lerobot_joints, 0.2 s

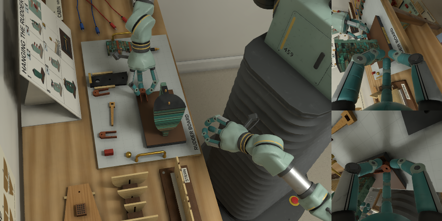R joints 75 75 -100 114 -108 56 16, 409 -331 47, 17 36 -92, -98 -4 -20, 21, tips 0 -19 146, 14 8 145, -18 10 146. L joints 39 34 -66 127 -136 59 -161, 346 -62 100, 6 -83 -55, -73 34 -60, 9, tips 0 12 146, 11 -6 147, -11 -6 147. Torso joints 367. Base. Camera 975 382 1215, -41 -42 -81, -80 60 9
{"right_j1.pos": 74.7, "right_j2.pos": 75.4, "right_j3.pos": -100.4, "right_j4.pos": 114.2, "right_j5.pos": -107.8, "right_j6.pos": 55.8, "right_j7.pos": 16.2, "right_grip.pos": 15, "right_thumb_x.pos": 0.0, "right_thumb_y.pos": -19.1, "right_thumb_z.pos": 146.3, "right_index_x.pos": 14.4, "right_index_y.pos": 8.0, "right_index_z.pos": 145.4, "right_middle_x.pos": -17.7, "right_middle_y.pos": 10.3, "right_middle_z.pos": 146.2, "left_j1.pos": 38.8, "left_j2.pos": 33.9, "left_j3.pos": -65.5, "left_j4.pos": 127.2, "left_j5.pos": -136.1, "left_j6.pos": 58.6, "left_j7.pos": -160.8, "left_grip.pos": 6, "left_thumb_x.pos": 0.0, "left_thumb_y.pos": 12.3, "left_thumb_z.pos": 146.3, "left_index_x.pos": 10.6, "left_index_y.pos": -6.2, "left_index_z.pos": 146.5, "left_middle_x.pos": -10.7, "left_middle_y.pos": -6.2, "left_middle_z.pos": 146.5, "t1.pos": 366.7, "forward.pos": 0.0, "left.pos": 0.0, "turn_left.pos": 0.0}

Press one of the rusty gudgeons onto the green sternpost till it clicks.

{"right_j1.pos": 76.5, "right_j2.pos": 77.0, "right_j3.pos": -99.4, "right_j4.pos": 118.4, "right_j5.pos": -109.6, "right_j6.pos": 58.7, "right_j7.pos": 18.7, "right_grip.pos": 4, "right_thumb_x.pos": 0.0, "right_thumb_y.pos": -15.4, "right_thumb_z.pos": 145.0, "right_index_x.pos": 11.7, "right_index_y.pos": 7.2, "right_index_z.pos": 144.0, "right_middle_x.pos": -13.7, "right_middle_y.pos": 6.9, "right_middle_z.pos": 144.2, "left_j1.pos": 38.8, "left_j2.pos": 33.9, "left_j3.pos": -65.5, "left_j4.pos": 127.2, "left_j5.pos": -136.0, "left_j6.pos": 58.5, "left_j7.pos": -160.8, "left_grip.pos": 6, "left_thumb_x.pos": 0.0, "left_thumb_y.pos": 13.0, "left_thumb_z.pos": 146.3, "left_index_x.pos": 10.4, "left_index_y.pos": -6.5, "left_index_z.pos": 146.5, "left_middle_x.pos": -10.4, "left_middle_y.pos": -6.5, "left_middle_z.pos": 146.5, "t1.pos": 366.7, "forward.pos": 0.0, "left.pos": 0.0, "turn_left.pos": 0.0}
